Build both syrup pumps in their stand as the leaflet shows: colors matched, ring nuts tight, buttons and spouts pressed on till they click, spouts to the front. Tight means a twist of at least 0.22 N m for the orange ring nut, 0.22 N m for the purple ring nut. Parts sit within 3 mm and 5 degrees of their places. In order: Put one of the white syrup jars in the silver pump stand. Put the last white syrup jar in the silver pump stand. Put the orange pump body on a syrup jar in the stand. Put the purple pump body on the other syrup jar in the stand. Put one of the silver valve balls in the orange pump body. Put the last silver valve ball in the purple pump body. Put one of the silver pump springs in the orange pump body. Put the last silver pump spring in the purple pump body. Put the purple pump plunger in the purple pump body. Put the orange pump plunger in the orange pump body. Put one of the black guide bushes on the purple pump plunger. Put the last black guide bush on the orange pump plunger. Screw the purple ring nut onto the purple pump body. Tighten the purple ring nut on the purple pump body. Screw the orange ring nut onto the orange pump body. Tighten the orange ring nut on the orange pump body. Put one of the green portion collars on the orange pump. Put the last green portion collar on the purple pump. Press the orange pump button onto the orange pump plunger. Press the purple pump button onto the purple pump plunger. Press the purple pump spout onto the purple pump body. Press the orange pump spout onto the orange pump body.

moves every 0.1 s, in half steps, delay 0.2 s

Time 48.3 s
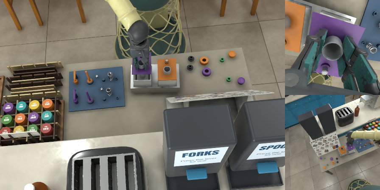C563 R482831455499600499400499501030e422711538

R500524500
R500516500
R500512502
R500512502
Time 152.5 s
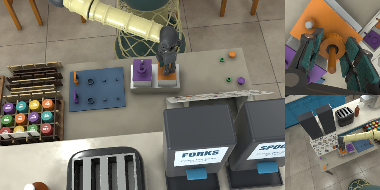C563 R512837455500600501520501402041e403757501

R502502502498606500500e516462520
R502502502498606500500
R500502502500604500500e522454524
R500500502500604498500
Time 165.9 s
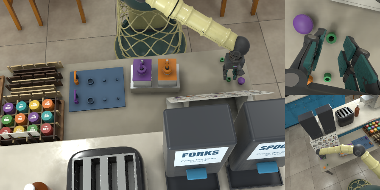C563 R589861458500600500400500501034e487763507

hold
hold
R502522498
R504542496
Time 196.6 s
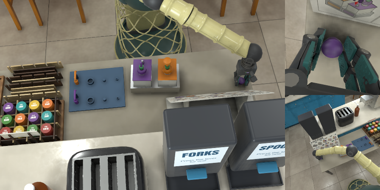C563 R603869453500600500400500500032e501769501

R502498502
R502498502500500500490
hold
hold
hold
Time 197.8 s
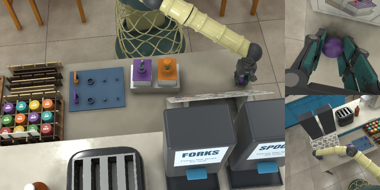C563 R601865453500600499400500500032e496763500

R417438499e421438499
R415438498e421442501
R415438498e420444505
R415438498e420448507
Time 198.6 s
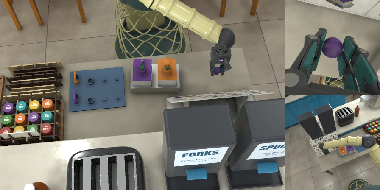C563 R565838453501600499400501500032e460738503

R415438498e422464520
R415438498e421466522
R415438498e421470524
R415442498e421474524
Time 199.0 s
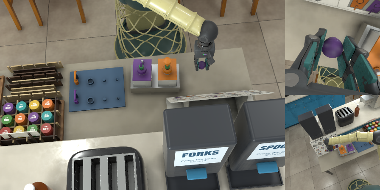C563 R546824452501600500400501500032e442729508

R409450497e419480523
R405462499e417484525
R401478498e415492523
R399492498e414498520
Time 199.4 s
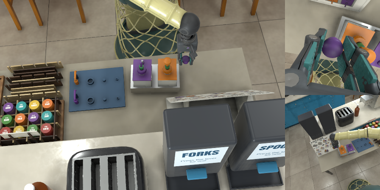C563 R527813452501600499400501500032e424725513

R397500497e414502520
R395500497e413504522
R397500497e417508523
R403502496500500502500e423510524
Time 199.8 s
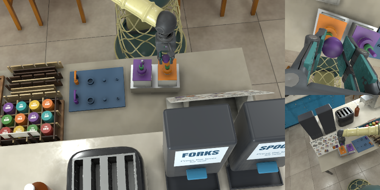C563 R504811452501600500400501500032e404725518

R419504499e436510520
R441502498e455508517
R472500499
R494500501
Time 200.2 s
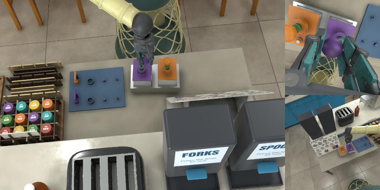C563 R485812451501600500400501500032e389727523

hold
hold
hold
hold
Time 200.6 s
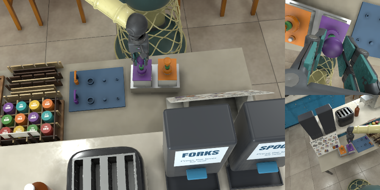C563 R483812451500600500400500500032e389727523

hold
R504498499
hold
hold
hold
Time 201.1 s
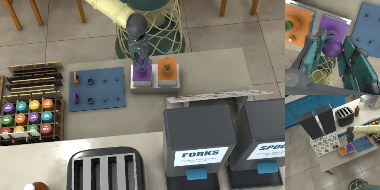C563 R483811451500600500400500500032e389727523

R498516514
R496532524
R496530522
R498520514
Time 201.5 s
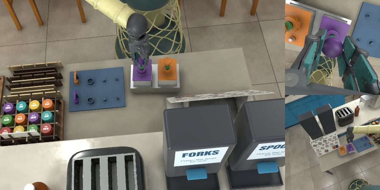C563 R483814453500600500400500500032e388727523

R499518506
R498516502e495508493
R500514500e495510493
R500514500e499506494
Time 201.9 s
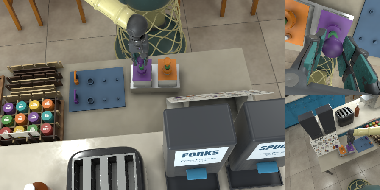C563 R482819455500600500400500500032e387728523

R502516500e501504494
R502514500
hold
R498512500
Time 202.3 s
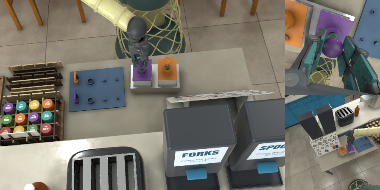C563 R482821455500600500400500500032e387729522

R500512500
hold
hold
R500504500
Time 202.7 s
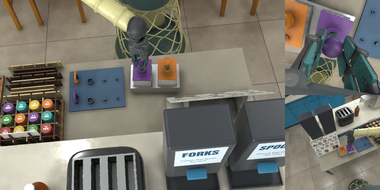C563 R482821455501600499400501500032e387729522

R500496500
hold
R500496502
hold
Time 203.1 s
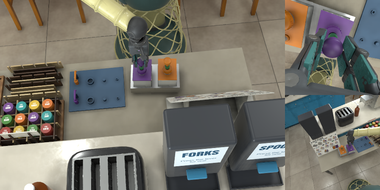C563 R482821455500600500400500500032e388729522

hold
R500502500
R500504500500500500518
hold
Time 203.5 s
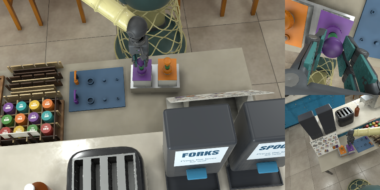C563 R482821455501600500400501500032e387729522

hold
hold
hold
R502500500
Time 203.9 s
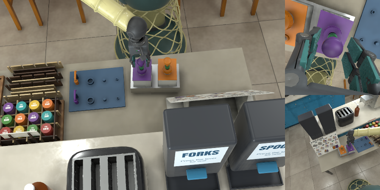C563 R482821455501600500400501500050e387729522

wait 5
R500500502
hold
hold
R500498500
hold
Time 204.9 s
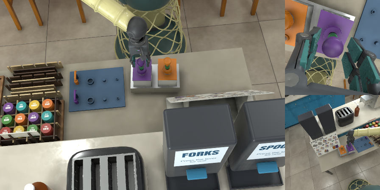C563 R482822455501600500400501500050e387729522

R498494500
R487468496
R469444491e474498520
R442456482500498500500e454510519
R415488472500498500482e443522515
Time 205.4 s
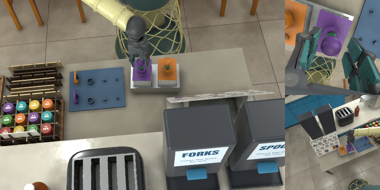C563 R480817455501600500400501500050e384728525

R406516468500498500500e439530512
R408528469500496502500e442534509
R411536471e446538505
R413546472500498502500e448538506
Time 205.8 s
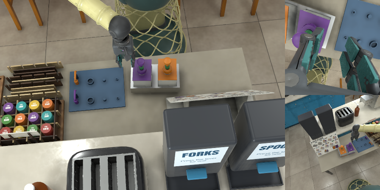C563 R462815449501600500400501498032e371734528

R411550473e450540506
R413550474500498502500e452540506
R415548472e457540505
R417548472500498502500e461540506
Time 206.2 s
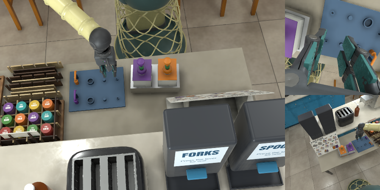C563 R442825443501600500400501497032e360744529

R415548472e460540508
R415548474500498500500e462540508
R415548474500496500500e465538506
R417548472e467540505
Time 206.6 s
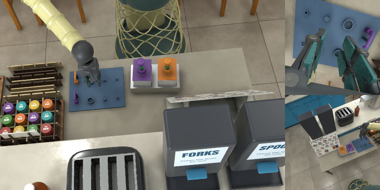C563 R423836437501600500400501495032e351753531

R427544474498498502500e473534504
R435538479e479528505
R454524486e485520504
R471514491e492514501
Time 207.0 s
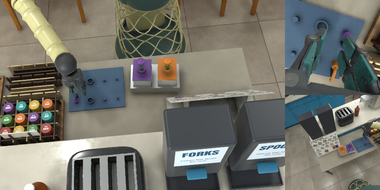C563 R405847431501600500400501493032e344761532

R487506496
hold
hold
hold
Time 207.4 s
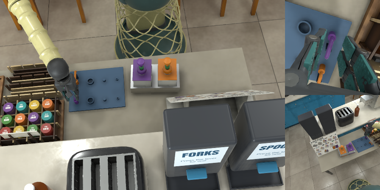C563 R399850429501600500400501493032e343763532

hold
R504500501
R504518503
R505548505500498500500
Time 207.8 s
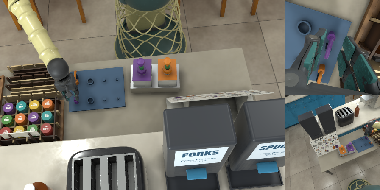C563 R400850429501600499400501493032e343762532

R503564505
R502560502e498522486
R502548502e498520488
R502538502e500514490
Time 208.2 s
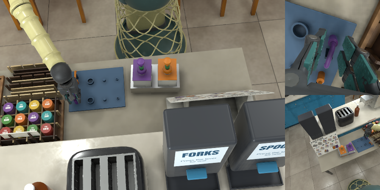C563 R400862430500600500400500492032e343766529

R502524500e501508494
R500510500e500504498
Re500502500
R502498502500500500477
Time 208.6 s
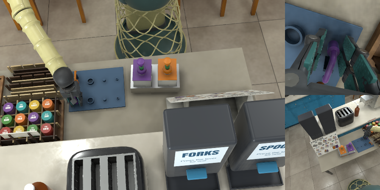C563 R400868430501600500400501492032e343768528

R502498500
hold
hold
hold
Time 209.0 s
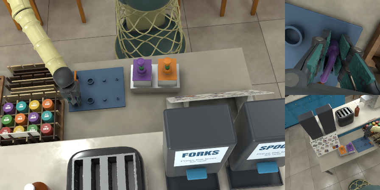C563 R400868430501600500400501492016e344768528

hold
R500466502
R501436506e495482517
R518424523e494476523
R536432540e494474525
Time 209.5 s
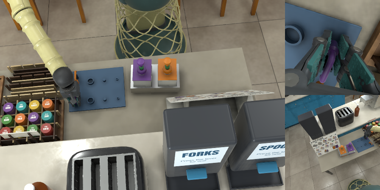C563 R400863430501600499400501492015e343766530

R551450559502502500500e493476527
R559468575502504500500e493480527
R562476579e494482525
R566476580502502500500e496480522
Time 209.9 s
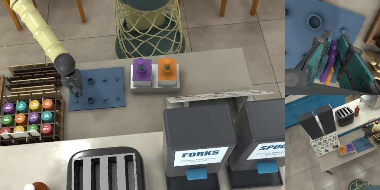C563 R408850440500600499400500493015e341760536

R571476576
R573476571502502498500
R578476568502504498500e518468503
R583478564e525466498
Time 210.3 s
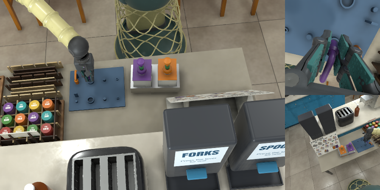C563 R423845457500600499400500495015e342754540

R586478557500502498500e536460492
R589476549e545456485
R595474538502502498500e559452475
R601476527e570454469
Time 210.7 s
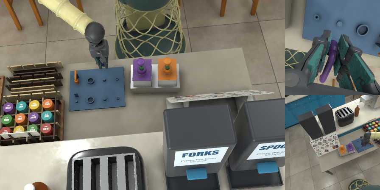C563 R441840470500600499400500497015e350745539

R603478517500502498500e577456466
R602478507500504498500e579458464
R599480490e586466457
R593486475e584476455
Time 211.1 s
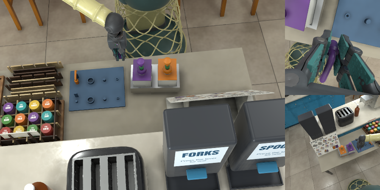C563 R462835475500600499400500499015e367735532

R576494470500502498500e570486459
R555500475e550494470
R529502484
hold
